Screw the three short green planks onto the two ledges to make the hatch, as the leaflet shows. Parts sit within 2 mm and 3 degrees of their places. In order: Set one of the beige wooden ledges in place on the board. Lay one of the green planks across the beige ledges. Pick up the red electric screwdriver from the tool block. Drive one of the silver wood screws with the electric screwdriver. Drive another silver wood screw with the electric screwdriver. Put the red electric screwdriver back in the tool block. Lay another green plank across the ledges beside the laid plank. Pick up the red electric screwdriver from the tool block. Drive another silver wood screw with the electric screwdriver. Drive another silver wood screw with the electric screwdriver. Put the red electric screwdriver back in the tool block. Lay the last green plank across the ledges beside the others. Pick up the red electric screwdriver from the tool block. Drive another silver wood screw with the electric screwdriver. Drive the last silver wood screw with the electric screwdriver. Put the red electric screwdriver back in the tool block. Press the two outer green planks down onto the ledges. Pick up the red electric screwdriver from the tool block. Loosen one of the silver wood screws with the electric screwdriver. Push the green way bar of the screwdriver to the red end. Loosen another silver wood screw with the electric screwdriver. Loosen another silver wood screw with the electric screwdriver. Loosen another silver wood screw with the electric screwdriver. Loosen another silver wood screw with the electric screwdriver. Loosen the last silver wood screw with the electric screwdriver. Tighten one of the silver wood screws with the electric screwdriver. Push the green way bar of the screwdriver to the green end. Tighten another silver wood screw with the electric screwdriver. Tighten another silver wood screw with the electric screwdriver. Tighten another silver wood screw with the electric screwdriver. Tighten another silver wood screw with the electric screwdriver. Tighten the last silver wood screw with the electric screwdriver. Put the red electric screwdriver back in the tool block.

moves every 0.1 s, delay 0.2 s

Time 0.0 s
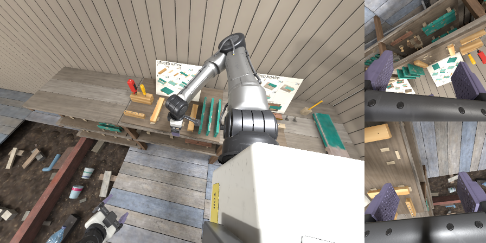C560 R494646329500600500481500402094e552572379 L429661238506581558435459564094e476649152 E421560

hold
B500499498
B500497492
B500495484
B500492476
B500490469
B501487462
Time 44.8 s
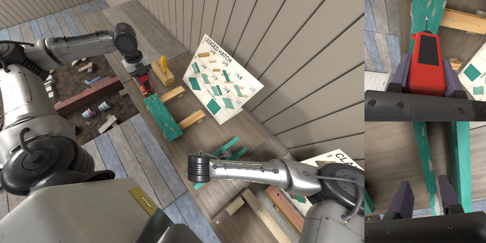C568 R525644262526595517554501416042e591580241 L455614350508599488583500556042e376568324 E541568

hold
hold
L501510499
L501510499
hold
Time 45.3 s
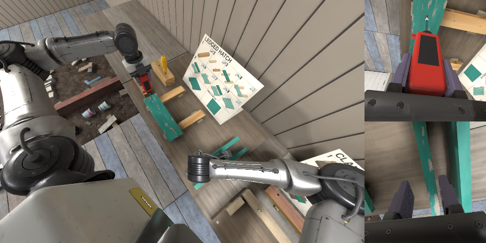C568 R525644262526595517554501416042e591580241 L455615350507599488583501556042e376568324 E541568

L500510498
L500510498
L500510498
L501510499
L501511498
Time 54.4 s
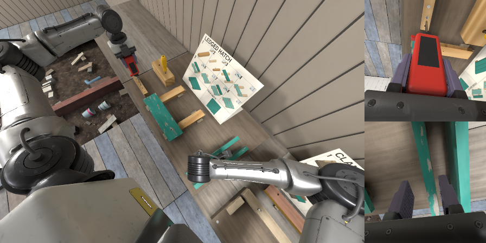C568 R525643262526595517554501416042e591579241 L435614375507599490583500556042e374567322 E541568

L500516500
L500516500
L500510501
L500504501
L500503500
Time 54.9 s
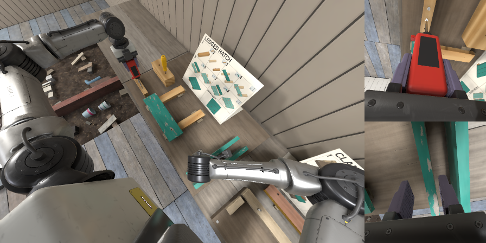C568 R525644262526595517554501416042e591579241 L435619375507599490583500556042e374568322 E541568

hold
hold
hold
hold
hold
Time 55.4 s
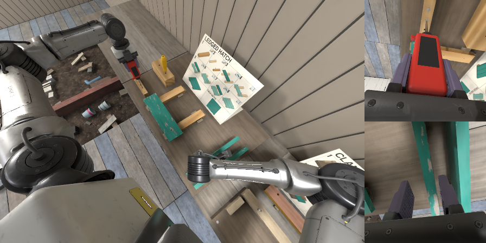C568 R525644262526595517554501416042e591579241 L435620375507599490583500556042e374568322 E541568

hold
L500502500
hold
hold
hold
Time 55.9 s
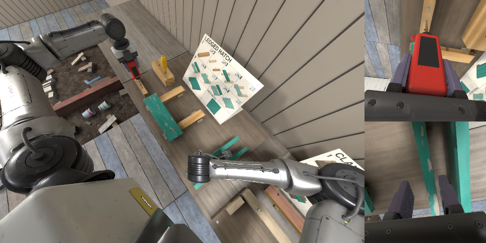C568 R525644262526595517554501416042e591579241 L435620375507599489583500556042e374568322 E541568

hold
hold
hold
L500493499
L500483499
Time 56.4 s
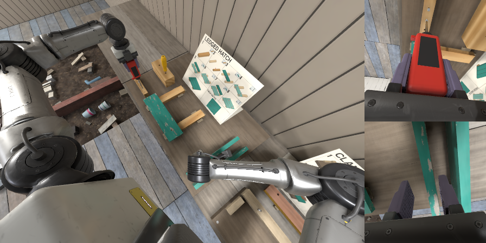C568 R525644262526595517554501416042e591579241 L435620375507599489583500556042e374568322 E541568

L500474500
L501472499
L509477489
L517483476
L523491466
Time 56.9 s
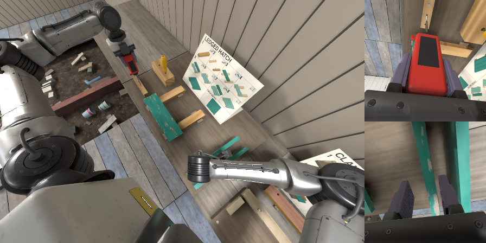C568 R525644262526595517554501416042e591579241 L436609373507599490583500556042e373567322 E541568

L527496462500500500500
L529499460
L529499459
L529499459
L529498459
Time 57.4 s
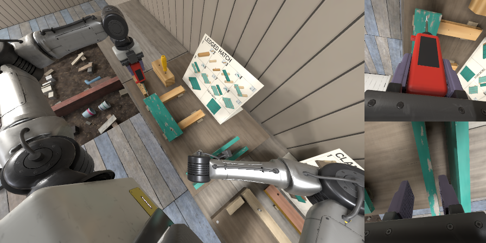C568 R525644262526595517554501416042e591579241 L449606355507599490583500556042e373567322 E541568

L529498459e514502512
L529499460e518502514
L529499460e522504516
L529499459e527505518
L529498459e531505519
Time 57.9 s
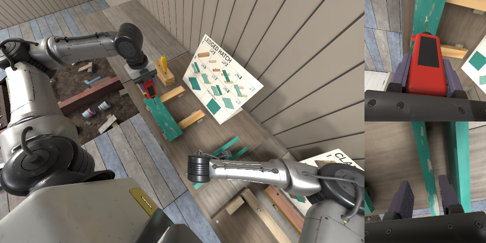C568 R525644262526595517554501416042e591580241 L465606333507599490583500556042e380568327 E541568

L529498460e536507520
L528498461
L526499464
L520499472
L514499481
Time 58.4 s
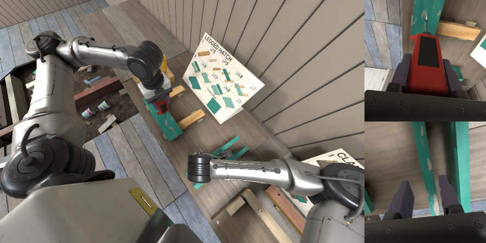C568 R525642262526595517554501416042e591579241 L482604309507599490583500556042e402571340 E541568

L507499490
hold
hold
hold
L500505500
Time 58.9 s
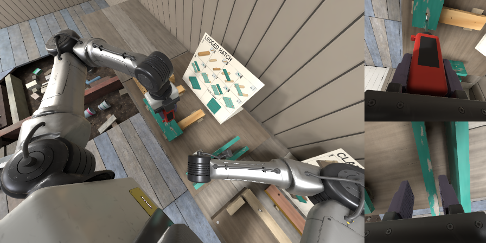C568 R525642262526595517554501416042e591579241 L485604304507599490583500556042e409572342 E541568

L499512499
L499514499
L500514500
L500514501
L500513501
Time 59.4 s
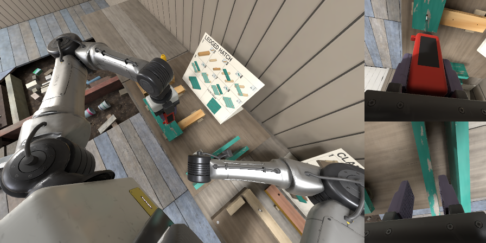C568 R525642262526595517554501416042e591579241 L485610304507599490583500556042e408574341 E541568

L500507500
hold
hold
L500503499
L500505499
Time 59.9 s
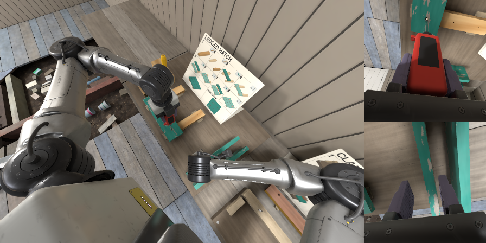C568 R525642262526595517554501416042e591579241 L485613304507599490583500556042e408576341 E541568

L500507499
L500509499
hold
L499510498
hold
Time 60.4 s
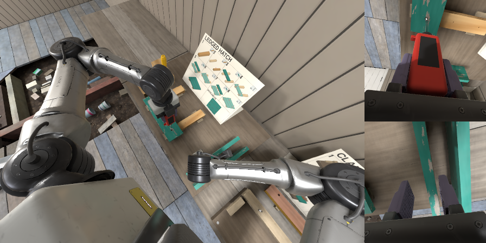C568 R525642262526595517554501416042e591579241 L485614304507599490583500556042e408576341 E541568

hold
L500510499
L500510499
L500510499
L500511499
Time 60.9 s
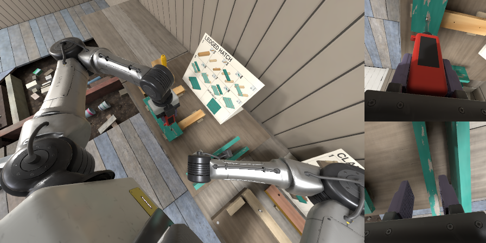C568 R525642262526595517554501416042e591579241 L485614304507599489583500556042e408577341 E541568

hold
hold
L500511498
hold
L500511499
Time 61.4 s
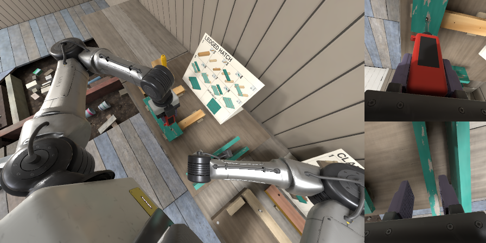C568 R525642262526595517554501416042e591579241 L485615304507599489583501556042e408577341 E541568

hold
L500511499
hold
L500511498
L500511498
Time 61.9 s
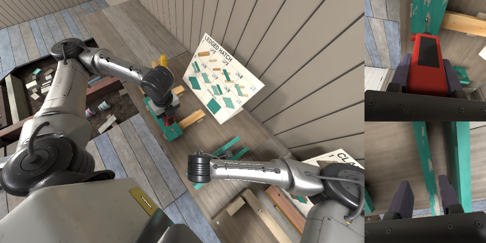C568 R525642262526595517554501416042e591579241 L485615304507599489583501556042e408577341 E541568

L500511499
L500511499
L500511498
L500511498
L500512499
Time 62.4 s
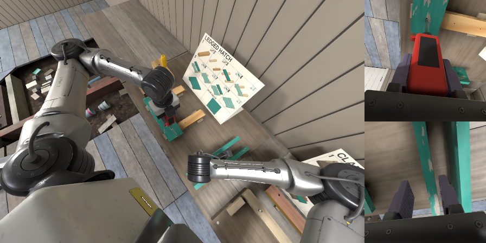C568 R525642262526595517554501416042e591579241 L485616304507599489583501556042e408577341 E541568

hold
hold
L500512498
hold
hold
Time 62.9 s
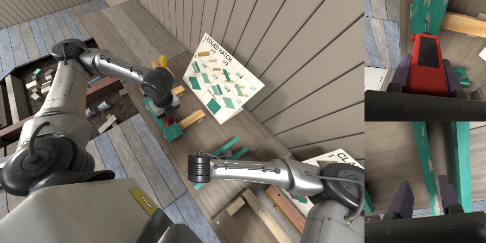C568 R525642262526595517554501416042e591579241 L485616304507599489582501557042e408578341 E541568

hold
hold
hold
hold
hold
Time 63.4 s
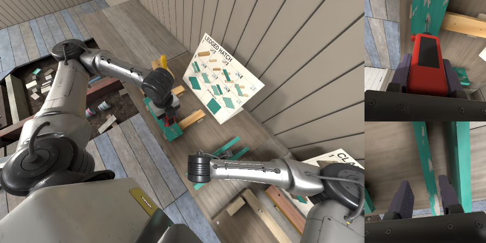C568 R525642262526595517554501416042e591579241 L485617304507599489582501557042e408578341 E541568

hold
hold
hold
L500509498
L500510498501501500500
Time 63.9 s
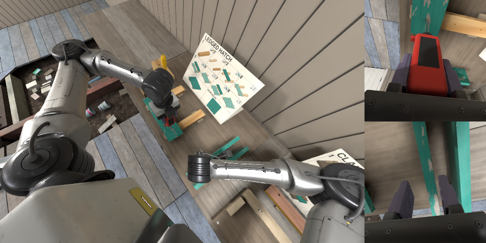C568 R525642262526595517554501416042e591579241 L485617304507599490582500557042e408578341 E541568

L500511498
hold
L500511499
L500512499
hold
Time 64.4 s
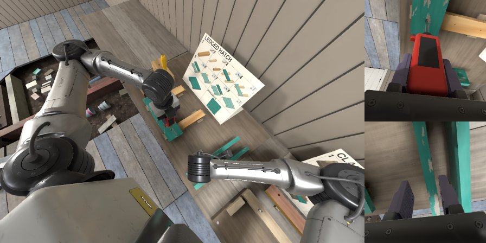C568 R525642262526595517554501416042e591579241 L485617304506599490582500557042e408578341 E541568

L500512498
hold
L500512498
hold
L500512498
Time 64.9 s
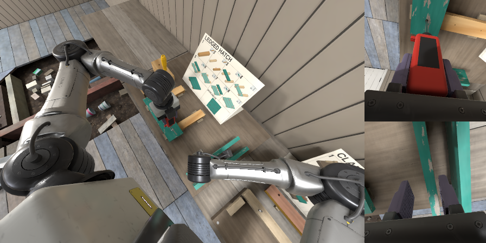C568 R525642262526595517554501416042e591579241 L486618304506599490582500557042e408578341 E541568

L500513498
hold
L500513498
L500513498
hold
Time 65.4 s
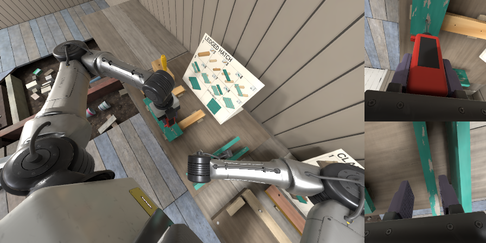C568 R525642262526595517554501416042e591579241 L486618303506599490582501557042e408579341 E541568

L500513498
L500513498
L500514498
hold
L500514498
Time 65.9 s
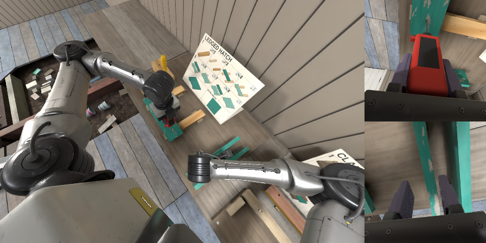C568 R525642262526595517554501416042e591579241 L486619304506599490582501557042e408579341 E541568

hold
L500514498
L500514498
L500514498
L500514498
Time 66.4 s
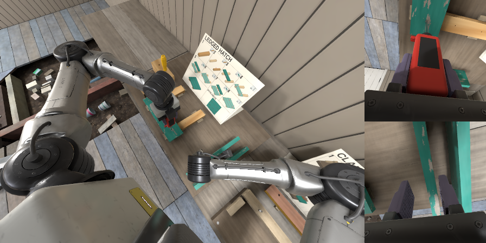C568 R525642262526595517554501416042e591579241 L486619304506599490582501557042e408579341 E541568

L500514498
L500514498
hold
hold
L499514498
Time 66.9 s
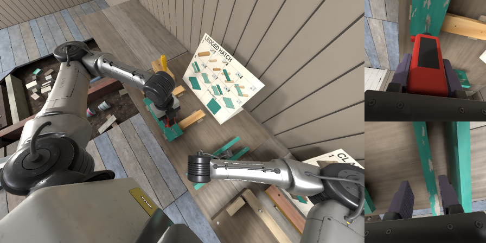C568 R525642262526595517554501416042e591579241 L486619304506599490582501558042e408579341 E541568

hold
hold
L500514497
hold
hold
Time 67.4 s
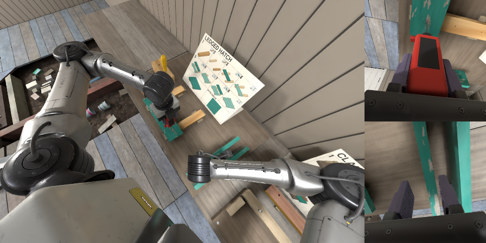C568 R525642262526595517554501416042e591579241 L485620304507599490581501558042e408579340 E541568

L500514498
hold
hold
hold
L500499498
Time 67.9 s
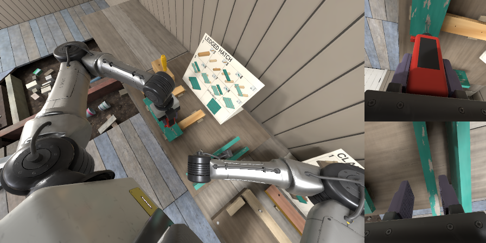C568 R525642262526595517554501416042e591579241 L486620304506599490582501557042e408579340 E541568

L498485502
L494476519
L489477538
L485486548
L484493551501501500500
L485496552
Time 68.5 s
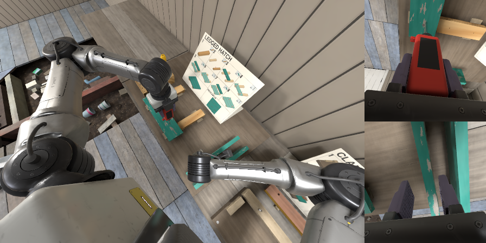C568 R525642262526595517554501416042e592578241 L482611314507599490583500556042e398574338 E541568

L485496553
L485496553
L485496553e491493496
L485496552
L484496553
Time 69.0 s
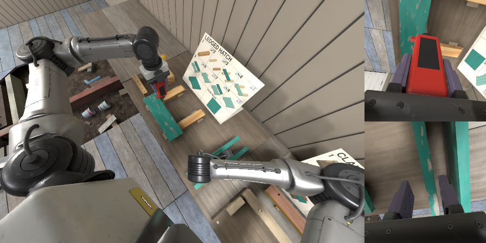C568 R525642262526595517554501416042e591579241 L473609343506599490583500555042e390571334 E541568

L484496553
L485496552
L484496552
L482496552
L479497550
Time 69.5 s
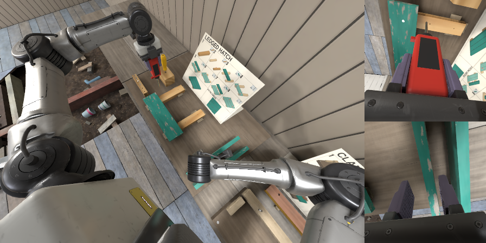C568 R525642262526595517554501416042e591578241 L464607371507599490583500555042e392570335 E541568

L476499549
L483500550
L493499551e535497515
L507500549e548494518
L517500545
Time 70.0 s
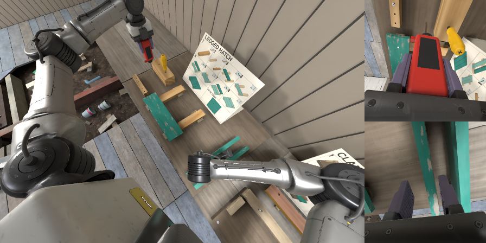C568 R525642262526595517554501416042e592578241 L453607399507599490583500555042e403570340 E541568

L518501536
L515501527
L509499515
hold
hold
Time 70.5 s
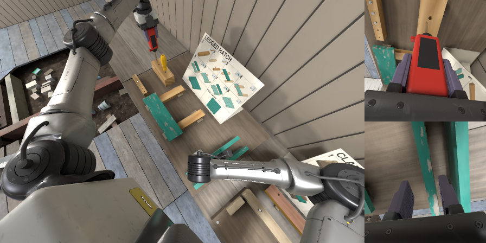C568 R525642262526595517554501416042e591579241 L459608418507599490583500555042e429568346 E541568

hold
hold
L501499501
L501502501
L500509500500499500500
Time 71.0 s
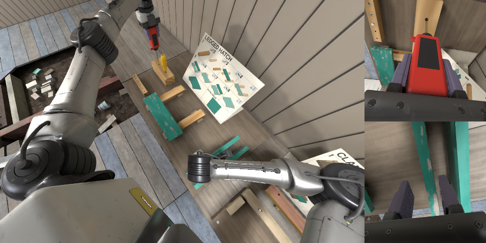C568 R525642262526595517554501416042e591579241 L460608418506599491583500555042e429568346 E541568

L500515500
L500516500
L501519501
L500526501
L500531500
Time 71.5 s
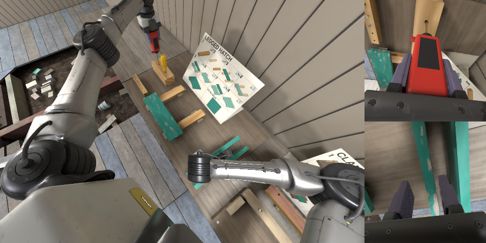C568 R525642262526595517554501416042e591579241 L460615418507599491583500556042e429572346 E541568

L500529500
L500520501
L500509501
hold
hold
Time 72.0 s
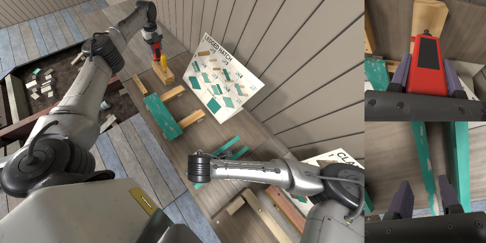C568 R525642262526595517554501416042e591579241 L460629418506599491583500556042e431578345 E541568

hold
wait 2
L500499501
hold
hold
R504510500499499500500 L500499501500500500524
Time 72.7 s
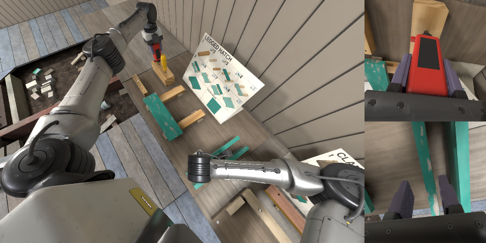C568 R525642262526595517554501416042e591579241 L460629418507599491583500556042e431578345 E541568

R508521500499498500500
R509526502500498500500
R508526504
R506522505
R504517503
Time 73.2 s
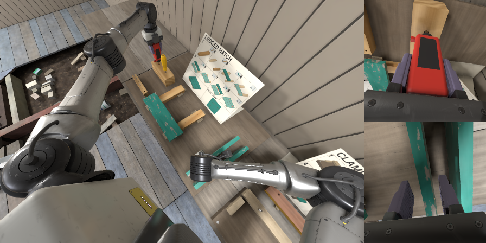C568 R528651262526595517556500417042e593584239 L460629419507599490583500556044e432578345 E541568

R503509501
hold
R500500500
R499500500500500500468
hold
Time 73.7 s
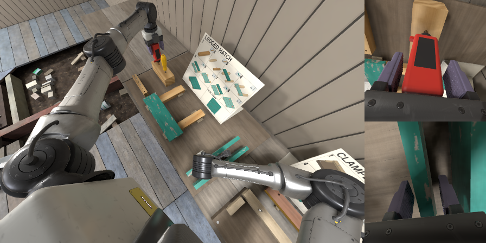C568 R530657263526595517556500417042e593586238 L460629419507599491583500556066e432578345 E541568

R500500500
hold
hold
hold
hold
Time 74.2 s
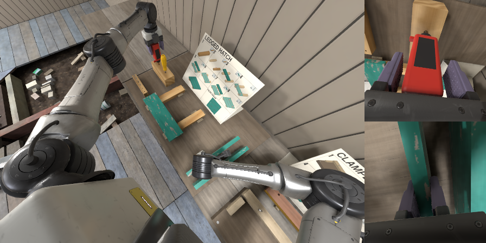C568 R530657263526595517556500417018e593586238 L460629419507599491583500556066e432578345 E541568

hold
R500485500
R500469500
R501456501
R501449502500499499500
R499451505500495496500
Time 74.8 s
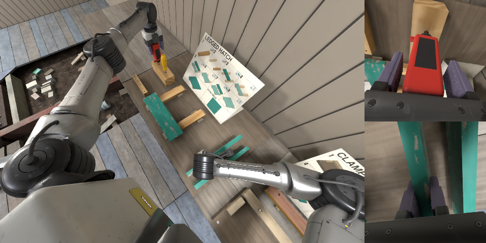C568 R530649263525595517556500417018e594582238 L460629419507599491583500556066e432578345 E541568

R498461510499491492500
R497477515498489488500
R496490517498488487500
R496497518498487487500
R497497517498486487500
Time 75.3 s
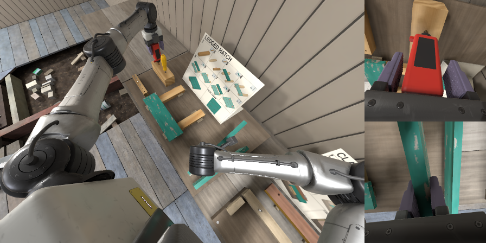C568 R529629269536591519568489427018e589564245 L460629419507599491583500556066e432578345 E541568

R497497517498486487500
R496497517498487487500 L500498500
R496496518498487487500 L500485500
R496496518498486487500 L501471499500500500528
R496496518498486487500 L506463492500500501500
